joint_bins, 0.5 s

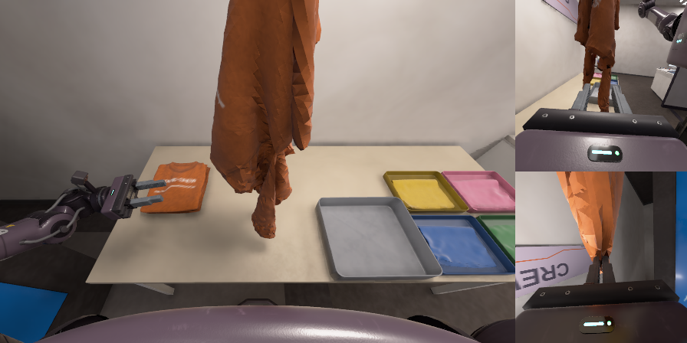R joints 138 48 -72 97 -61 27 120, 456 -41 926, 54 77 -34, -82 57 -1, 5. L joints 74 89 -116 100 29 71 75, 411 269 429, 16 -99 5, -99 -16 0, 40. Torso joints 935. Base. Head 0 50. Camera 132 2 847, 64 0 -77, 0 -100 0

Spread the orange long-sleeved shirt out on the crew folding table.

128 128 128 128 128 128 128 10 128 128 128 128 128 128 128 92 128 128 128 128 128 128
